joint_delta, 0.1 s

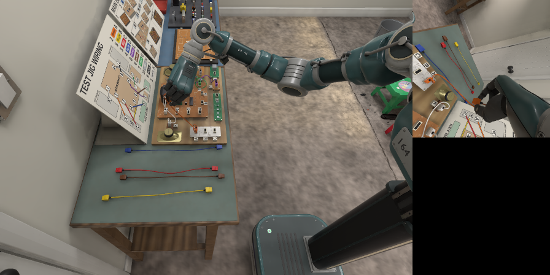R joints 20 37 11 85 -105 88 73, 565 -349 966, 57 0 -82, 0 100 0, 3, tips 15 34 124, 16 60 125, 6 45 63, -10 42 56, -22 42 51. Torso joints 777. Base. Camera 478 207 1550, -3 -57 -82, -100 3 1

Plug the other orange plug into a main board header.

R516500509447496501454497t502514495i502487496m500500500r500499500l501499500
